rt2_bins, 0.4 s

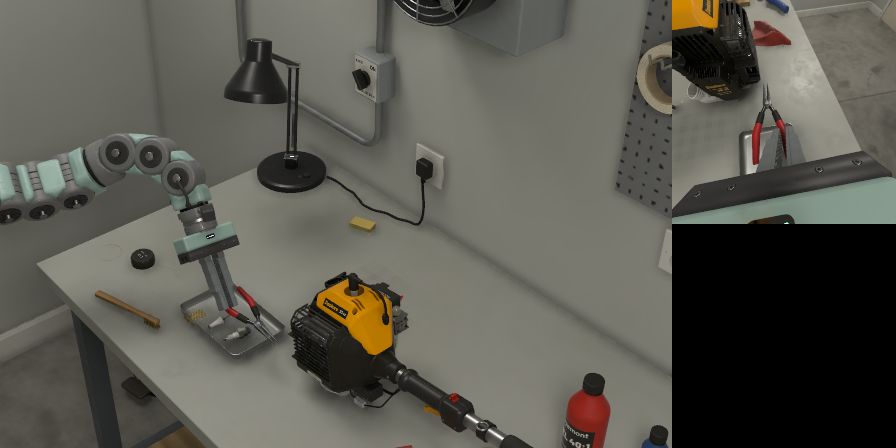R 486 393 106, 59 -14 -79, -9 -99 11, 9. Base. Camera 1712 -519 1379, -58 57 -58, 70 71 -1

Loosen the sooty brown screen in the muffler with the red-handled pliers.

0 142 143 135 129 129 127 255 128 128 128
